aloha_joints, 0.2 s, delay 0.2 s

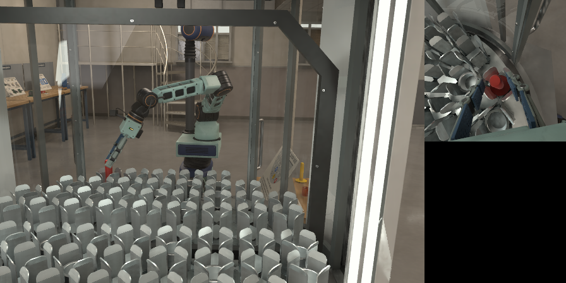R joints 68 60 -74 83 -132 -49 19, -291 -585 366, -50 -19 -85, -36 93 0, 54. Torso joints 459. Base. Camera 214 -1937 779, -8 97 -23, 100 8 2
[1.195, 1.046, -1.297, 1.454, -2.305, -0.855, 0.332, 0.39, 0.459, 0.000, 0.000, 0.000]

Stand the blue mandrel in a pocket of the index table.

[1.119, 0.988, -1.371, 1.477, -2.351, -0.909, 0.340, 0.39, 0.459, 0.000, 0.000, 0.000]
